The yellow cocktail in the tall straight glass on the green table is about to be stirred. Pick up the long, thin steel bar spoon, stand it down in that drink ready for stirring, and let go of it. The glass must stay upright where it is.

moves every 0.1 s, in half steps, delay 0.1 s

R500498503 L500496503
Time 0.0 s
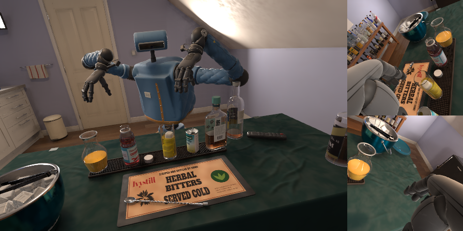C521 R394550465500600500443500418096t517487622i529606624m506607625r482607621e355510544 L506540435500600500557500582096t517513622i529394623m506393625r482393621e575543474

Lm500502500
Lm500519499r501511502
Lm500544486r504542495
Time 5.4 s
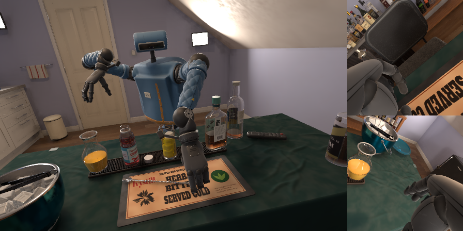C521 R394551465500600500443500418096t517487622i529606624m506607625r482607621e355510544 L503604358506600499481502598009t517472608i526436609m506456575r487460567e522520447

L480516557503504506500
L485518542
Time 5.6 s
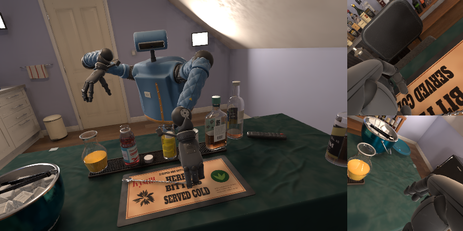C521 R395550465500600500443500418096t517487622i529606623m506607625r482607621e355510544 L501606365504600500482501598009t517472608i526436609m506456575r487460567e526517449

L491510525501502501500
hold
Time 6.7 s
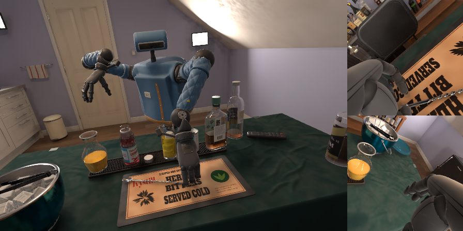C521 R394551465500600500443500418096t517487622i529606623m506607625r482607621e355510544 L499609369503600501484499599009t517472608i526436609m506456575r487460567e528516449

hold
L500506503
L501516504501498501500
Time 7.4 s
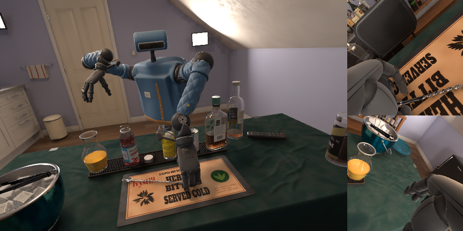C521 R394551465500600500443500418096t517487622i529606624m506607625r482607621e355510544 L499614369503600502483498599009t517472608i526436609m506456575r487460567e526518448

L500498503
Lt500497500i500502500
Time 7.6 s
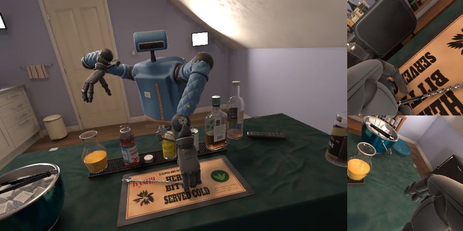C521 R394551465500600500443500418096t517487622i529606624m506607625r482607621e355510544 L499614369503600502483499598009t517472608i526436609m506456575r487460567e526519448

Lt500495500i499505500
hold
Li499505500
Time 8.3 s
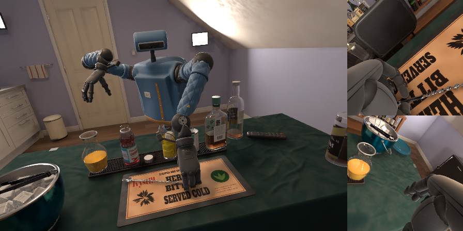C521 R394551465500600500443500418096t517487622i529606624m506607625r482607621e355510544 L499614369503600502483499598000t517466608i525444609m506456575r487460567e526519448

Lt500496500
Lt501499499i500501499
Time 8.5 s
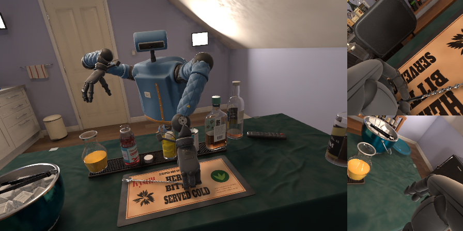C521 R394551465500600500443500418096t517487622i529606624m506607625r482607621e355510544 L499614369503600502483499599000t517464608i524447609m506456575r487460567e526519448

Lt501497498i500503497m500500497r500500498
Lt501497497r500500497
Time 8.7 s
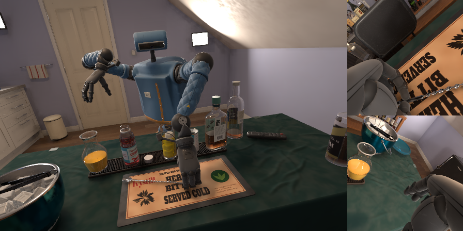C521 R394551465500600500443500418096t517487622i529606624m506607625r482607621e355510544 L499614369503600502483499599000t517464608i524447609m506456575r487460567e526519448

Lt501495498i500505498m500500497
Lm500500497r500500497
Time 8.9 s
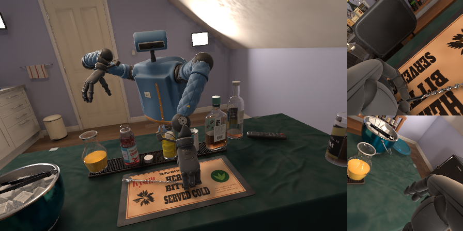C521 R394551465500600500443500418096t517487622i529606624m506607625r482607621e355510544 L499614369503600502483499598000t517464607i524448608m506456572r487460564e526519448

Lm500500497r500500497
Lm500500497
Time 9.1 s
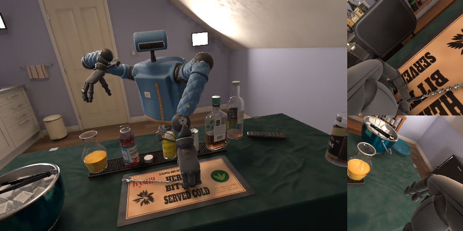C521 R394551465500600500443500418096t517487622i529606624m506607625r482607621e355510544 L499614369503600502483499598000t517464607i524448609m506456571r487460563e526519448

Li500504497m500500497r500500497
hold
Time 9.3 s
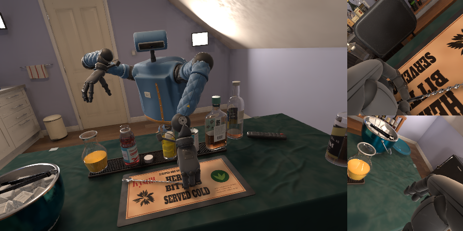C521 R394551465500600500443500418096t517487622i529606623m506607625r482607621e355510544 L499614369503600502483499598000t517464607i524448609m506456569r487460561e526519448

Lm500500497r500499497
hold
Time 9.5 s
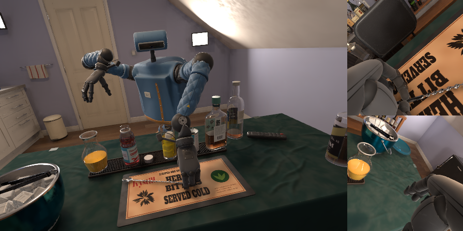C521 R394551465500600500443500418096t517487622i529606624m506607625r482607621e355510544 L499614369503600502483499598000t517464607i524448608m506456567r487459559e526519448

Lm500500497r500499498
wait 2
L501490504t501494497i500506496m500499499r500499499
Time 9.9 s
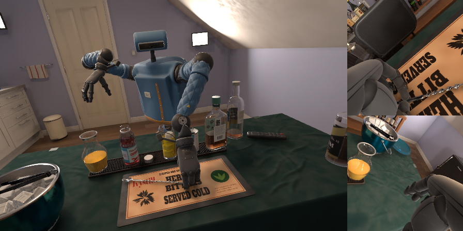C521 R394551465500600500443500418096t517487622i529606624m506607625r482607621e355510544 L499614369503600502483499598000t517464607i524448608m506456564r487458557e526519448

L501482504t501492497i499507496
L500474503t501492496i499508496
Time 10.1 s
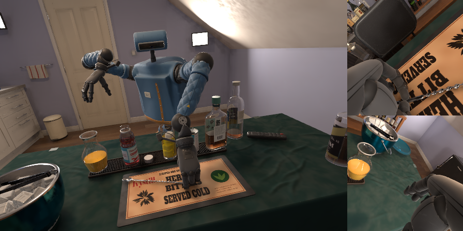C521 R394551465500600500443500418096t517487622i529606624m506607625r482607621e355510544 L499614369503600502483499598000t517464607i524448608m506456564r487458557e526519448

L498468504t501493497i499507496
L498458504t502495498m500500501
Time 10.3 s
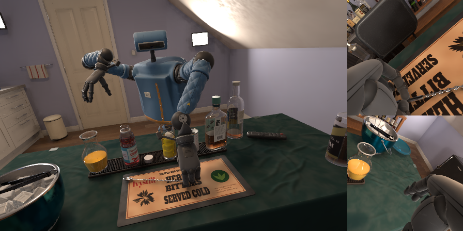C521 R394551465500600500443500418096t517487622i529606623m506607625r482607621e355510544 L499612369502600502483499598000t516462607i524448609m506455563r486457556e527518449

L500448503r500500501
L500436503t502494497i499508495
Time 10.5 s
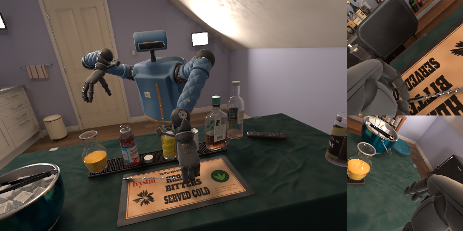C521 R394551465500600500443500418096t517487622i529606624m506607625r482607621e355510544 L499608369503600502483499598000t516462607i524448609m506455564r486457556e528515450

L500428503
L500426506
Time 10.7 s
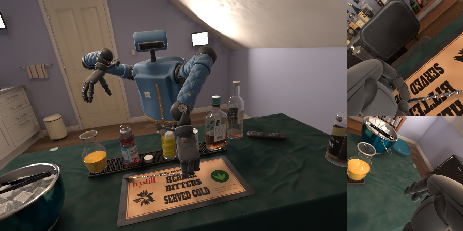C521 R394551465500600500443500418096t517487622i529606624m506607625r482607621e355510544 L499601369503600502483499599000t516462607i524449609m506455564r486457557e530513451

L500430506
L500430503
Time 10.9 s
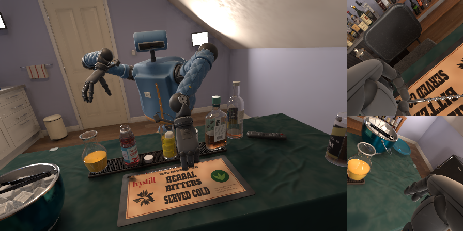C521 R394551465500600500443500418096t517487622i529606624m506607625r482607621e355510544 L499593369502600502483499598000t516463607i524449609m506455564r486457557e533509453

L500436503
L500458503
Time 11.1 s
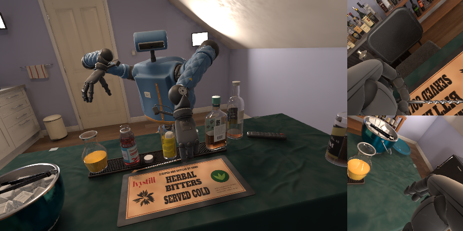C521 R394551465500600500443500418096t517487622i529606623m506607625r482607621e355510544 L499586369503600502483499599000t516463607i524449609m506455564r486457557e534507455

hold
hold
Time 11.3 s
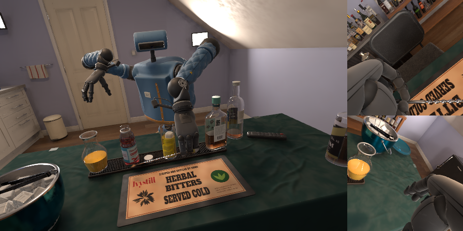C521 R394550465500600500443500418096t517487622i529606624m506607625r482607621e355510544 L499581370503600502483499599000t516463607i524449609m506455564r486457557e535505456

hold
L506482497496504493500
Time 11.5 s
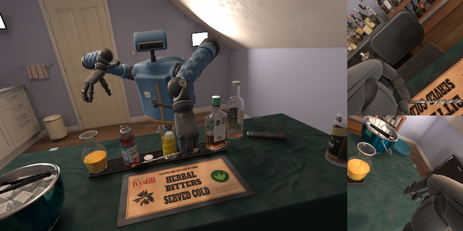C521 R394551465500600500443500418096t517487622i529606624m506607625r482607621e355510544 L499581369503600502483499599000t516463607i524449609m506455564r486457557e535505456

L512468492491510487500
L515454486488516481500
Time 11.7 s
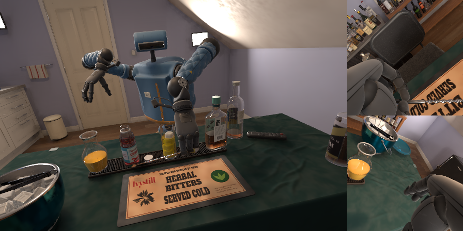C521 R394551465500600500443500418096t517487622i529606624m506607625r482607621e355510544 L500580369505600501484500599000t516463607i524449609m506455564r486457557e535505456

L518446484485520478500e488480508
L519442482484522477500e497484508
